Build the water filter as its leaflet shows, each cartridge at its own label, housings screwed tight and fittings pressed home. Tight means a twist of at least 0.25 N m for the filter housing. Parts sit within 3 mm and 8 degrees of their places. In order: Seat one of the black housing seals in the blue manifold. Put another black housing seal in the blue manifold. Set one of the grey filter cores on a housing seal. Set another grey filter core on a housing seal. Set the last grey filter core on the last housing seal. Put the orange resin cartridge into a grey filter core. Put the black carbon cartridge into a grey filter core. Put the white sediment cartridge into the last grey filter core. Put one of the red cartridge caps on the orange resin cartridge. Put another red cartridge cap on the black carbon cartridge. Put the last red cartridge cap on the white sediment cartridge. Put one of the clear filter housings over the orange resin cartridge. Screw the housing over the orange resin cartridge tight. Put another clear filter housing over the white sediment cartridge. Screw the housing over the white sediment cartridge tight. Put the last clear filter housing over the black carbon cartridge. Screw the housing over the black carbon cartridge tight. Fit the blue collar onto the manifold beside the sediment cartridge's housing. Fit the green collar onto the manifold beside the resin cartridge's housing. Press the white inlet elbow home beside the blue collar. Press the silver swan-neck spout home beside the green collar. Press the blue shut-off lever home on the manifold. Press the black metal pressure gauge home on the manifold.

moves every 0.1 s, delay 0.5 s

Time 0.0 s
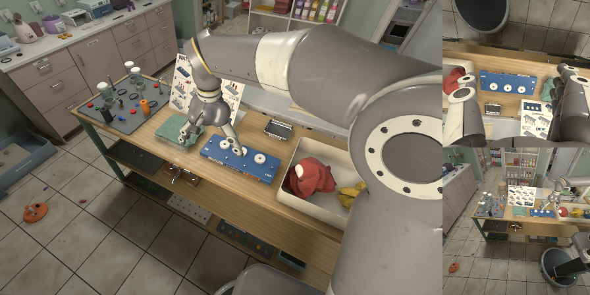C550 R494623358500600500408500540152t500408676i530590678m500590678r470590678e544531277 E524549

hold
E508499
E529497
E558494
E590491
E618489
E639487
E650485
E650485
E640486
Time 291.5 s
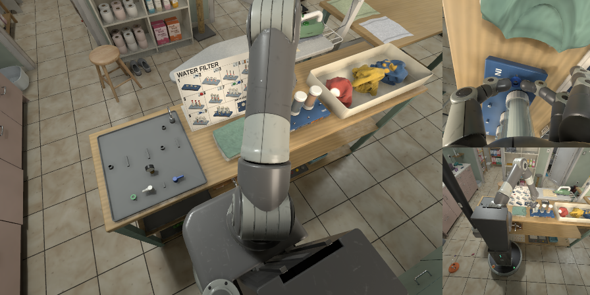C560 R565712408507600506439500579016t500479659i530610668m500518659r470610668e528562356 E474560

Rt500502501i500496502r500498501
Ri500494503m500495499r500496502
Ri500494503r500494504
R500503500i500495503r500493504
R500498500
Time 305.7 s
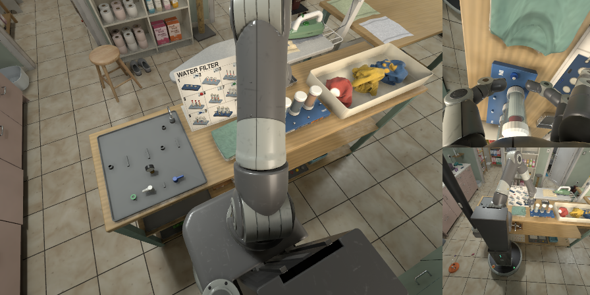C560 R555698402509599508440499580034t500470658i530624658m500528660r470625657e519552348 E474560

R445502468499503500500e464495475
R446504468499503500500
R446505468500503500500
R446506468500503500500
R446507468500503500500
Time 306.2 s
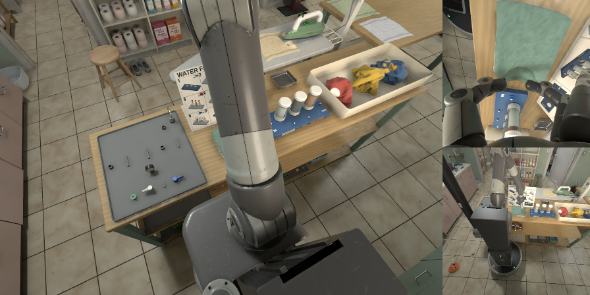C560 R526692385510599507445500583034t500470658i530624658m500528660r470625657e501541332 E474560

R447508469499503500500
R447509469499503500500
R446509469500502500500
R446510468500502500500e469511468
R446510468500503501500e471513467
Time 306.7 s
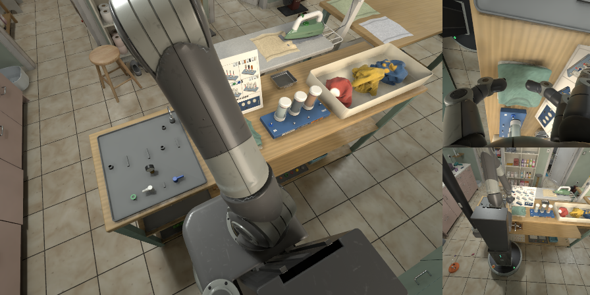C560 R496694367511599507450500587034t500470658i530624658m500528660r470625657e483539317 E474560

R447510469500503501500
R447510469500503500500
R447510469499503500500
R447510469500502501500
R447510469500502501500
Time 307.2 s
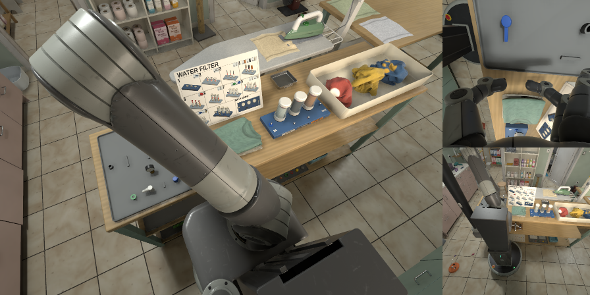C560 R466700350512599506455500589034t500470658i530624658m500528660r470625657e465544300 E474560

R447510469500503500500
R447511469500503500500e483523470
R450510470500502501500e485523473
R456508474500502501500e488520479
R470507482e492515488
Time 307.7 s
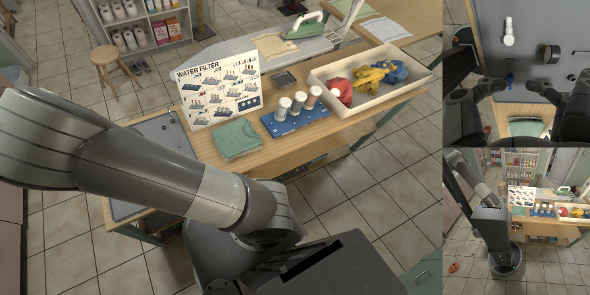C560 R437705332513599506460500592034t500470658i530624658m500528660r470625657e451553281 E474560

R484507490499501501500e495510495
R493504496e497505499
R497501499e499501500
Re500499501
hold
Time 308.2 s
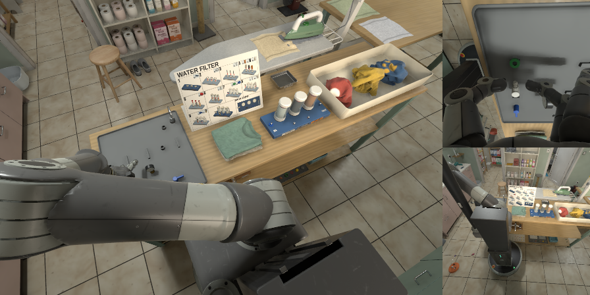C560 R410710317514599505465500594034t500470658i530624658m500528660r470625657e442565266 E474560

hold
hold
hold
R500505501
R500510502
R500514501
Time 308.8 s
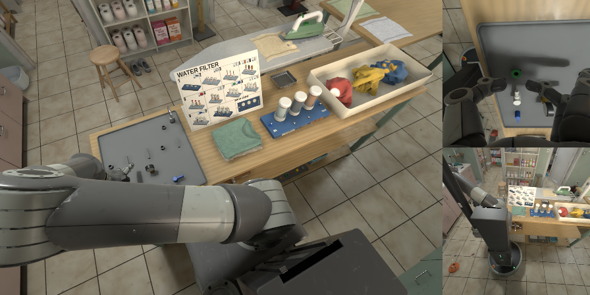C560 R407712315513599504466500594034t500470658i530624658m500528660r470625657e441568264 E474560

R500515500501500500500
R500513500
R500510500500500500500
R500505500
hold
hold
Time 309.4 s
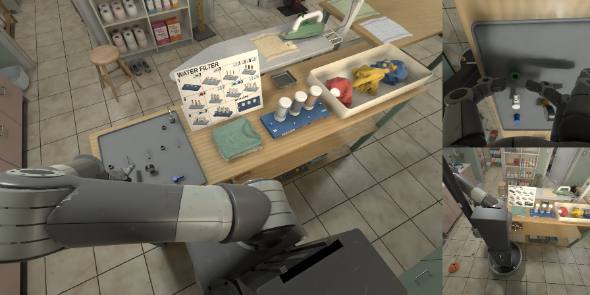C560 R407716315513599504466500594034t500470658i530624658m500528660r470625657e439571265 E474560

Rt500505500m500496500
Rt500506500m500489500
hold
Rm500495500
Rt500502500m500497500
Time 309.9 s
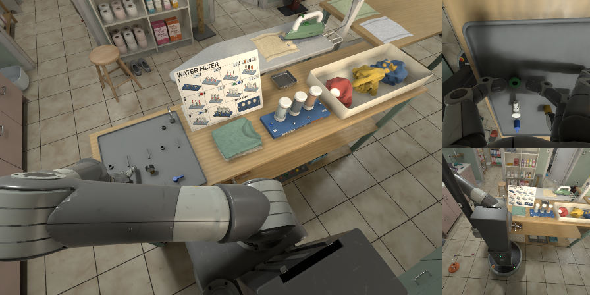C560 R407721315513599505466500594034t500470658i530624658m500528660r470625657e437574265 E474560

Rt500502500
Rt500503500
Rt500501500
Rt500501499i500500499m500497499r500498501
Rt500502498i500496503m500495497r500494505
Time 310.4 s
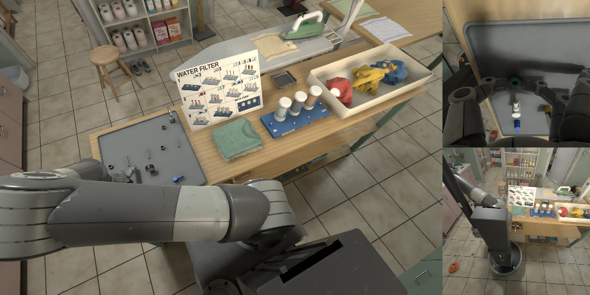C560 R407721315513599505466500594019t500476658i530624658m500518660r470625657e437574266 E474560

Ri500493506m500495498r500493506
Rt500503499i500494505m500495498r500492506
Ri500496503r500492506
Ri500497502r500492506
Ri500497502r500492505
R501499500i500496502r500492505
R501494500i500495503r500493504
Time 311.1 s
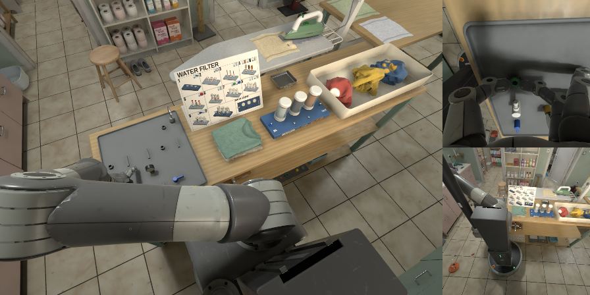C560 R407720315513599505466500594016t500477658i530617664m500517659r470620661e437574266 E474560

R501487499i500494504r500493504
R504476495i500493504r500494503
R508466491
R513460487
R515460485i500496502
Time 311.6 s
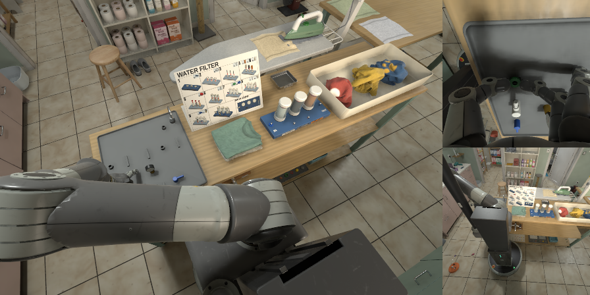C560 R407720315513599505466500594016t500477658i530613667m500516660r470608670e437574265 E474560

R515463485
R513468486
R509479491
R505489495
R502496498e502500495
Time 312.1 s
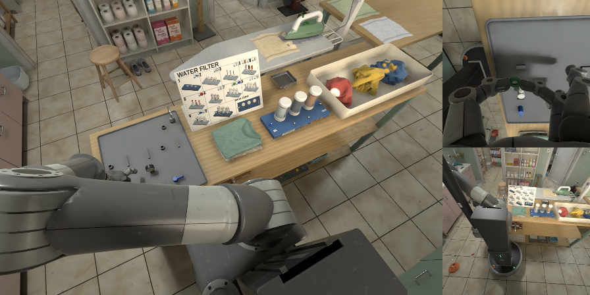C560 R410708313513599505466500594016t500477658i530604672m500516660r470600673e445562261 E474560

hold
hold
R500499500
hold
hold
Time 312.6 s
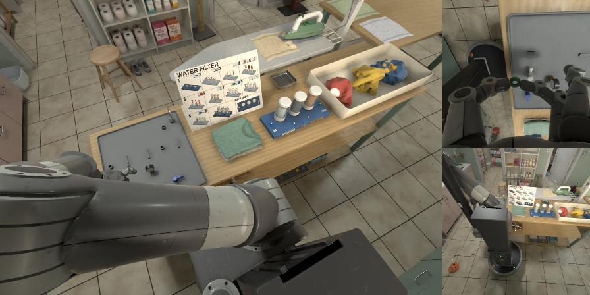C560 R416691306513599505466500594016t500477658i530601673m500516660r470600674e456550257 E474560

hold
B496500500
B485500500
R501500499 B470500500
B457500500
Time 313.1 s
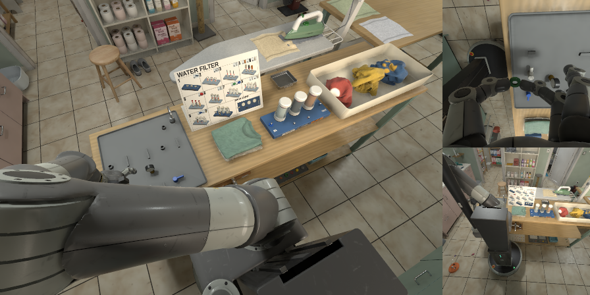C560 R417691305513599505466500594016t500477658i530601673m500516660r470600674e457550256 E474560

B449500500
B447500500
B450500500
B459500500
B472500500
